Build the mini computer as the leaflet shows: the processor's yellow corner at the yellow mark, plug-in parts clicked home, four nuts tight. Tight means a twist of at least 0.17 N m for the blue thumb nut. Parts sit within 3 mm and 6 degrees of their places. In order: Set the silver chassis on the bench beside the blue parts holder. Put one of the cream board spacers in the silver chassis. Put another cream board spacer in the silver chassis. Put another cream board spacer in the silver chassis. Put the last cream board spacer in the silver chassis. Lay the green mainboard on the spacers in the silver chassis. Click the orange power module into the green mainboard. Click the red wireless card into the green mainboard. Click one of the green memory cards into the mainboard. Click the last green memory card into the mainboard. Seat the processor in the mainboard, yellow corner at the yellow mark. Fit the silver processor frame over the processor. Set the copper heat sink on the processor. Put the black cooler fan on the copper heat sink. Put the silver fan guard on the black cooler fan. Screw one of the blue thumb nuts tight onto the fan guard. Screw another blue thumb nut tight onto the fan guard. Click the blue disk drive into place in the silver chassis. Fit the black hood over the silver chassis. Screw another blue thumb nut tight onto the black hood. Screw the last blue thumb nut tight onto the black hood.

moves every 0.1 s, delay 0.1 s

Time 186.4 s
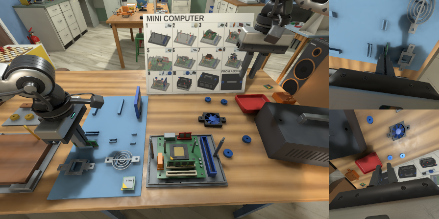C544 R559557351500600500401500517016e602515294 L437587309500600500502500400002e377524270 E494545

L503480499
L513473498
L524471498e514481516
L534471497
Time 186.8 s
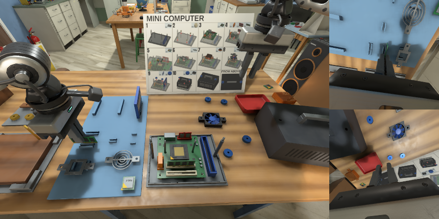C544 R559557351500600500401500517016e602515294 L439580308500600500501500400002e378521271 E494545

L540472494
L545475491
L547478490
L548480488499499499500
